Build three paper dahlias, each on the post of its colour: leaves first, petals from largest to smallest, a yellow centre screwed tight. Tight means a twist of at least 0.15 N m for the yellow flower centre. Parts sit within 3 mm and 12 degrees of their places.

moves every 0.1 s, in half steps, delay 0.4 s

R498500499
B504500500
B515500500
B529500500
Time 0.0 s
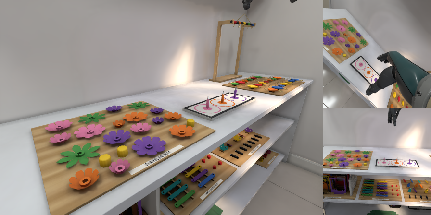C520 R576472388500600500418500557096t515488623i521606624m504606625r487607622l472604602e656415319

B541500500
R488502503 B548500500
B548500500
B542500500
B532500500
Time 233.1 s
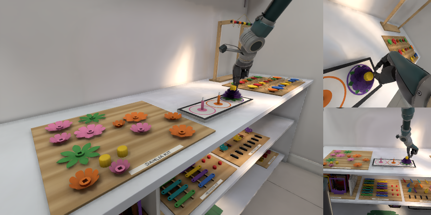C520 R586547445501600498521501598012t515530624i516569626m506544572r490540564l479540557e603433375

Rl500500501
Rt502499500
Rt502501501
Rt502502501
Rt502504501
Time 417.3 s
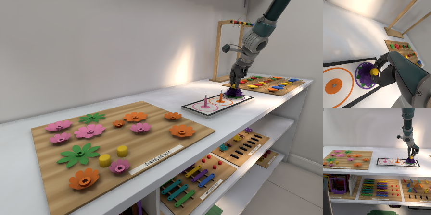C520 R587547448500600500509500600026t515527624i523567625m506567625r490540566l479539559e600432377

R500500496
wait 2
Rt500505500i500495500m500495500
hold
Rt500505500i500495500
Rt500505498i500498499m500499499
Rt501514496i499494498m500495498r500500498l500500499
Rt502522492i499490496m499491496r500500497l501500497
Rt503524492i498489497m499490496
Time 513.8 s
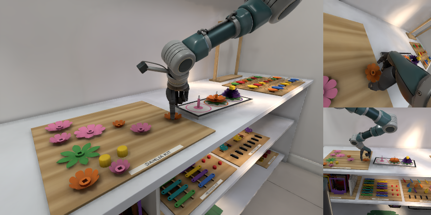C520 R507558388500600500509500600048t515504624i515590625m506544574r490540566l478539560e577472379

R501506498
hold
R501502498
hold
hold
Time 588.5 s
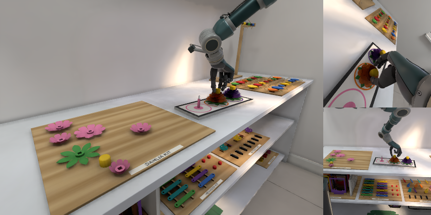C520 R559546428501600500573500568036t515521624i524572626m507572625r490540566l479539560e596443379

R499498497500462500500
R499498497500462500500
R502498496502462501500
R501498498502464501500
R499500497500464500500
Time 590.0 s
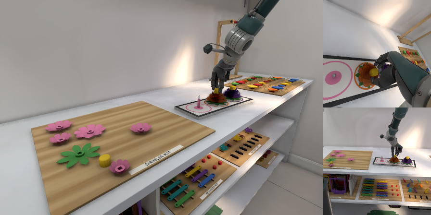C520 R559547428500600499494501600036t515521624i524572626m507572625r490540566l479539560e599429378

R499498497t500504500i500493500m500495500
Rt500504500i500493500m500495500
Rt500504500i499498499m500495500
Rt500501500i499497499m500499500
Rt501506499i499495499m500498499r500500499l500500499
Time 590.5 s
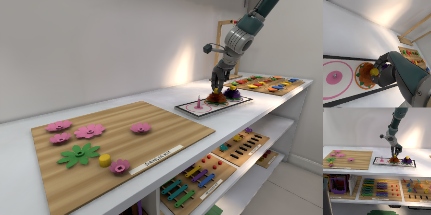C520 R559547427500600499495501600024t515526624i524564626m507566625r490540566l479539560e599429377

Rt501508498i499493499m499497498r500500497l500500497
Rt501507498i499495498
Ri499495498r500500497l501500497
Rr500500497l501501498
Rl501501498
Rr500500497l500501498
Rt500507499r500501498l500500498
R502498496500504500500r500501498l500501498
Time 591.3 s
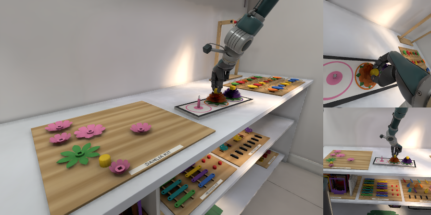C520 R558547427500600499495501600020t515527624i524561626m506563625r490540562l479539556e599430378

R502498496500512500500r500501498
R501498498503524499500t500508498l500501499
R501500498503532499500r499501499
R501500498500536500500i499495499r499501499
R501498498500538500500
R501498498500538500500t502508498r500501499l500500499
R502500496500538500500
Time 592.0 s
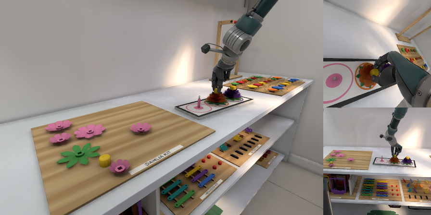C520 R558547427500600500507500600020t514528624i524561626m506563625r490541558l479541553e599432378

R502498496500538500500i499494498m500497499r500501499
R502498496500538500500t503509498
R501498498500538500500
R501498498500536500500
R501498498501536498500
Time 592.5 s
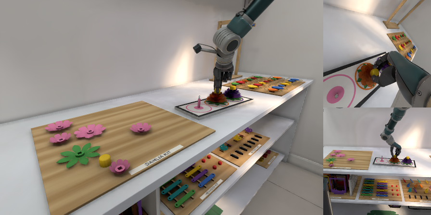C520 R558547427500600500538500593019t513528624i524561626m506563625r490542557l478541552e598436378

R501498498501538498500
R501498498500538500500
R501498498500538500500
R502498496500538500500
R502498496500538500500
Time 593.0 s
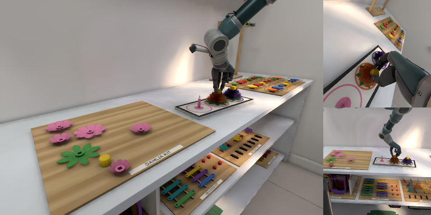C520 R559547427500600500570500572019t514528624i524560626m506563625r490543557l478541551e596444379

R499498497500536500500
R499498497500536500500e482520505
R499498497500538500500
R501498498500538500500
R502500496500538500500
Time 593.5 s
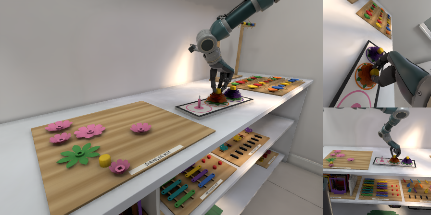C520 R559547427500600500590500543019t514528624i524560626m506563625r490543557l478541551e593450380

R502498496500538500500
R501498498500538500500
R501498498500536500500
R502498496500536500500
R502498496500538500500
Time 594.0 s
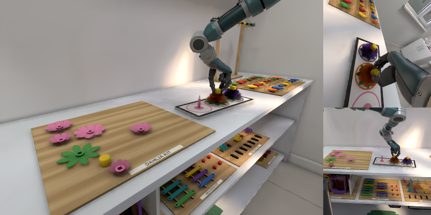C520 R559547427500600500599500513019t514528624i524561626m506563625r490543557l478541551e589454381

R501498498500538500500
R499498497500538500500
R500498496500538500500
R502498496500536500500
R501498498500526500500
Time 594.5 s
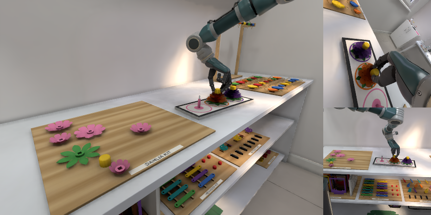C520 R559547427500600500597500475019t514528624i524561626m506563625r490543557l478541551e584460381

R499498497501516498500
R500498496503508499500
hold
hold
Rt502506499i499496499r500500499
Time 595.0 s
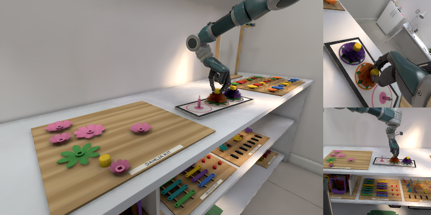C520 R559547427500600499586500449019t514528624i524561626m506563625r490543557l478541551e582463381

Rt501502500i500499500m500499500
Rt500499500i500501500m500501500r500500501
Rt500499500i500501500m500502500r500500501
R501500498t500498500i500502500m500502500
Rt500498500i500502500m500503500
Rt500495500i500507500m500505500r500500501l500499501
Ri499509500m500506500r500500502l500499504
Rt501497500i499507499r500497504l500499503
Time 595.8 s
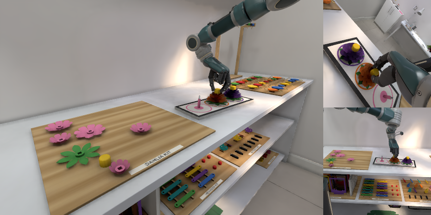C520 R559547427500600500584500446023t514526624i525563626m506565625r490543557l478541551e581463381

Rr500499503l501499506
Rl501499504
Rr500500502l501499504
Rr500500502l500500502
Rr500500502
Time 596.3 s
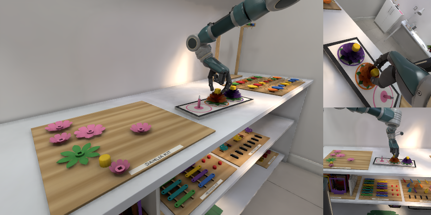C520 R559547427500600500584500446035t515522624i524571625m506571625r490541561l478540555e581463381

Rr500500502
R500498496500494500500r500500502
R502496496500488500500
R501496498500476500500r500500501
R501496498500466500500r500499501
R501496498500462500500
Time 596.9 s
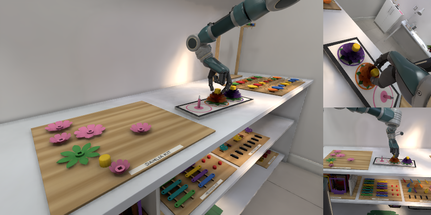C520 R559547427500600500585500447035t515521624i524572625m506572625r490541564l478539559e581463381

R501496498500460500500
R501498498500460500500
R501498498500460500500
R502498496500462500500
R502498496500462500500
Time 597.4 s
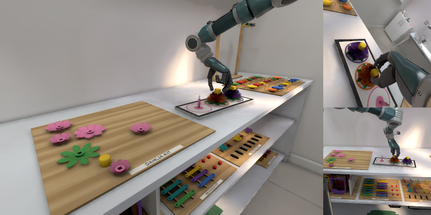C520 R559546427500600500597500474035t515521624i524572625m506572625r490540566l478539559e585460381

R499498497502460501500
R499498497502460501500
R502498496500462500500
R501498498500462500500
R501498498500460500500
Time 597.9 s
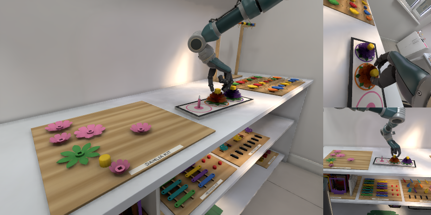C520 R559546428500600500600500507035t515521624i524572625m506572625r490540566l478539559e588456381

R499498497500460500500
R501498498500462500500
R500500496499462502500
R499498497501460503500
R502498496502460501500
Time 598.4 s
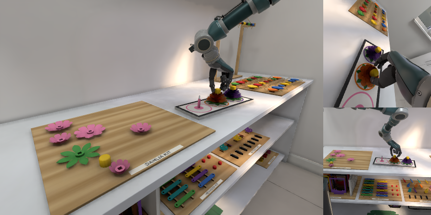C520 R559546428500600500590500543035t515521624i524572625m506572625r490540566l478539559e592450380

R502498496500462500500
R501498498500462500500
R499498497500460500500
R501498498500460500500
R501498498500462500500
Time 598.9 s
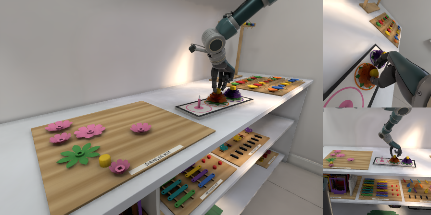C520 R559546427500600500567500575035t515521624i524572625m506572625r490540566l478539559e597442379

R499498497502462501500
R500498496502460501500
R499498497500460500500
R501498498500462500500
R501498498499462502500
